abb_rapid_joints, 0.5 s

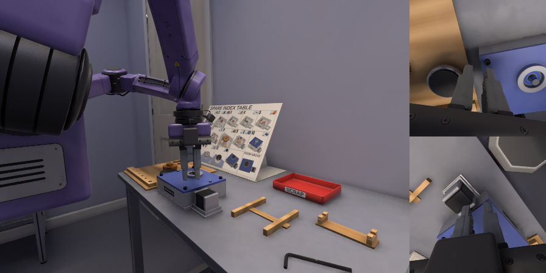R joints 164 2 30 132 -6 -42 173, 347 -103 98, 0 -1 -100, -86 51 -1, 18. L joints 111 31 69 106 -48 -91 -105, 455 71 89, -1 0 -100, -38 -92 0, 17. Torso joints 673. Base. Camera 86 -498 253, 61 78 -14, 79 -62 -2
T_ROB_R: MoveAbsJ [163.9,1.8,29.6,131.6,-5.8,-42.2,173.2], vmax, fine, tool0;
T_ROB_R: g_MoveTo 17.9;
T_ROB_L: MoveAbsJ [110.6,30.7,69.5,106.3,-48.2,-91.0,-105.0], vmax, fine, tool0;
T_ROB_L: g_MoveTo 17.4;
Set_torso [672.6];
Set_base [0.0,0.0,0.0];

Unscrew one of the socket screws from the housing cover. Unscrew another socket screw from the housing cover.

T_ROB_R: MoveAbsJ [168.8,-11.8,29.1,130.3,18.8,-40.0,172.1], vmax, fine, tool0;
T_ROB_R: g_MoveTo 18.0;
T_ROB_L: MoveAbsJ [103.7,28.7,76.8,102.7,-49.6,-97.7,-140.3], vmax, fine, tool0;
T_ROB_L: g_MoveTo 17.5;
